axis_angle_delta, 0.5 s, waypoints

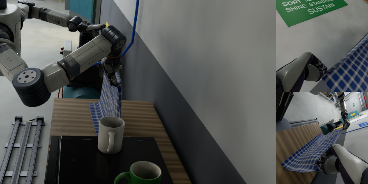R 528 -290 378, 35 0 -94, -22 97 -9, 0, tips 14 36 126, 24 47 125, 7 52 126, -10 43 56, -22 42 51. L 561 301 389, 64 -37 -67, -58 35 -74, 0, tips 16 -39 125, 25 -50 126, 4 -46 125, -10 -43 56, -22 -42 51. Base. Camera 337 -1546 860, 21 90 -38, 98 -18 12

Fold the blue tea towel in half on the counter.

right position: 3.5 0.1 -4.4; rotation: 0.36 -0.55 -0.75 1.4; thumb: 0.3 2.3 -0.9; index: -0.3 -0.8 -0.4; middle: -0.1 -1.0 -0.5; ring: 0.0 0.0 0.0; little: 0.1 -0.1 0.1
left position: 3.5 0.1 -4.3; rotation: -0.53 -0.84 0.11 4.6; thumb: 0.1 -2.0 -0.7; index: -0.4 1.1 -0.5; middle: 0.1 0.7 -0.4; ring: -0.1 0.0 0.0; little: 0.0 0.0 0.0
base: 0.0 0.0 0.0
